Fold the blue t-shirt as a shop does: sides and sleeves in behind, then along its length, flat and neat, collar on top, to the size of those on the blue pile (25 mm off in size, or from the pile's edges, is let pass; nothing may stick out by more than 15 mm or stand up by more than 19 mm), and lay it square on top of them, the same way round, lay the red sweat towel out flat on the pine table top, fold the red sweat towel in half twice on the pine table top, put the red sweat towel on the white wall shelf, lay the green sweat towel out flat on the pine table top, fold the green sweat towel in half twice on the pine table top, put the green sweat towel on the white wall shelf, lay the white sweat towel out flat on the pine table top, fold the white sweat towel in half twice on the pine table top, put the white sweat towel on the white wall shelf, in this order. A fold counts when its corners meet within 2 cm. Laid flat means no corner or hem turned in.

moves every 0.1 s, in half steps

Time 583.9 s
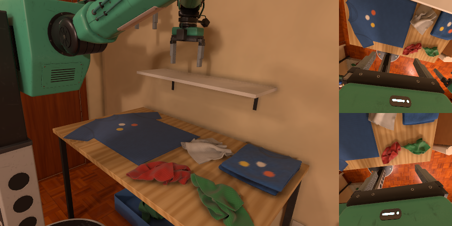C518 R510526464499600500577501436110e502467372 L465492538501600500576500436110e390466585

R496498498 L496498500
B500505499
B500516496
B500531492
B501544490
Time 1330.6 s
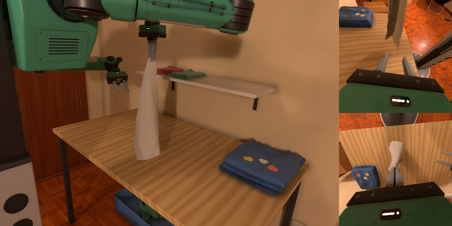C518 R476524494501600500419501559002e541483428 L437571545546558432416504446042e321539556

R500500496500490500500
R499498497
hold
hold
hold
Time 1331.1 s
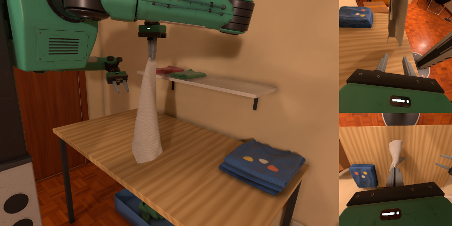C518 R476524494501600500417501556002e540483428 L437571545546558432416504446042e322539556

hold
hold
hold
hold
hold
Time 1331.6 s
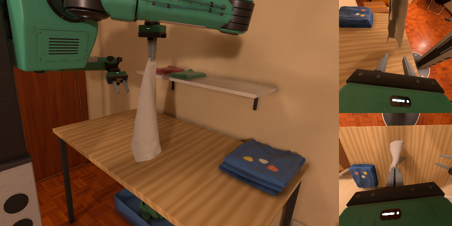C518 R476524494501600500417501556002e540483428 L437571545546558432416504446042e322539556

hold
hold
hold
hold
hold
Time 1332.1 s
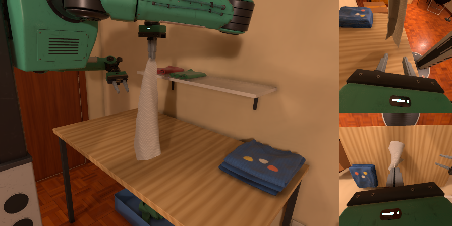C518 R476524494501600500417501556002e540483428 L437571545546558432416504446042e322539556

hold
hold
hold
hold
hold
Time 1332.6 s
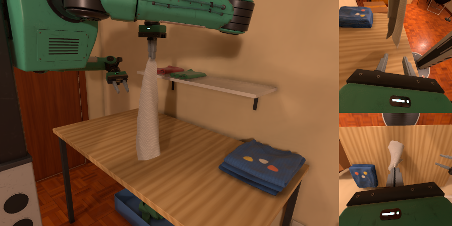C518 R476524494501600500417501556002e540483428 L437571545546558432416504446042e322539556

hold
hold
hold
hold
hold
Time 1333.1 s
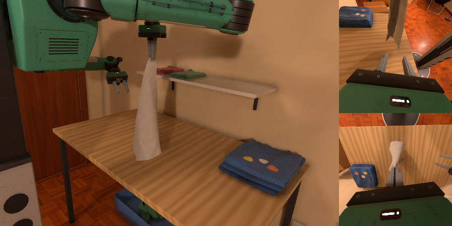C518 R476524494501600500417501556002e540483428 L437571545546558432416504446042e322539556

hold
hold
hold
hold
hold
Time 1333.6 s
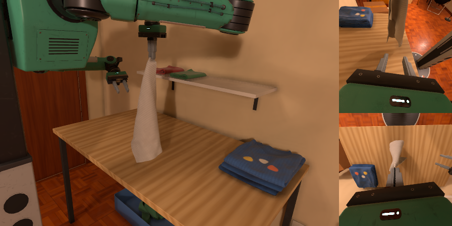C518 R476524494501600500417501556002e540483428 L437571545546558432416504446042e322539556

hold
hold
hold
hold
hold
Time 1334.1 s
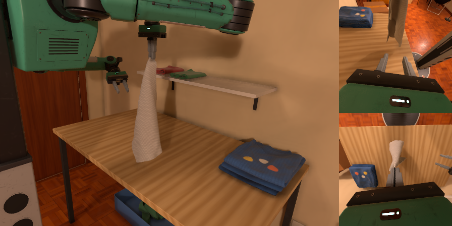C518 R476524494501600500417501556002e540483428 L437571545546558432416504446042e322539556

hold
hold
hold
hold
hold
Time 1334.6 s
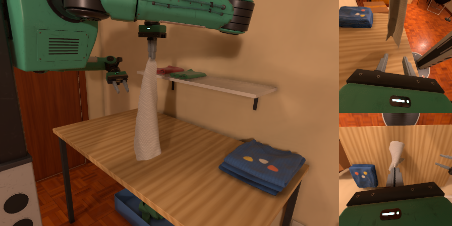C518 R476524494501600500417501556002e540483428 L437571545546558432416504446042e322539556

hold
hold
hold
hold
hold
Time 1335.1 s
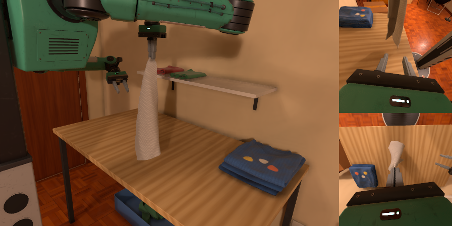C518 R476524494501600500417501556002e540483428 L437571545546558432416504446042e322539556

hold
hold
hold
hold
hold
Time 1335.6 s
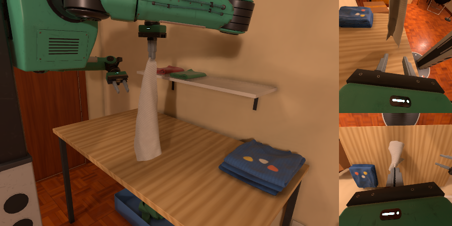C518 R476524494501600500417501556002e540483428 L437571545546558432416504446042e322539556

hold
hold
hold
hold
hold
